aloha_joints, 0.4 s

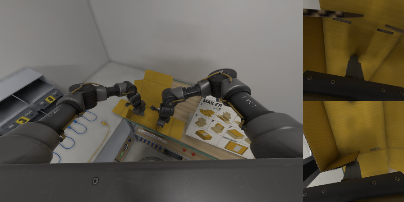R joints 75 12 -115 101 -60 -22 111, 417 -72 65, 5 9 -100, 91 -41 1, 0. L joints 66 10 -99 65 -60 -3 28, 509 60 26, -10 -23 -97, 91 -41 0, 0. Torso joints 870. Base. Head -1 54. Camera 120 -2 756, 58 -1 -81, -2 -100 0
[1.146, 0.180, -1.732, 1.140, -1.054, -0.060, 0.490, 0.00, 1.311, 0.205, -1.999, 1.764, -1.045, -0.382, 1.929, 0.00, 0.870, 0.000, 0.000, 0.000, -0.020, 0.951]

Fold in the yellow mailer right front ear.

[1.137, 0.173, -1.739, 1.116, -1.045, -0.054, 0.476, 0.00, 1.306, 0.177, -1.992, 1.723, -1.047, -0.366, 1.921, 0.00, 0.869, 0.000, 0.000, 0.000, -0.019, 0.951]
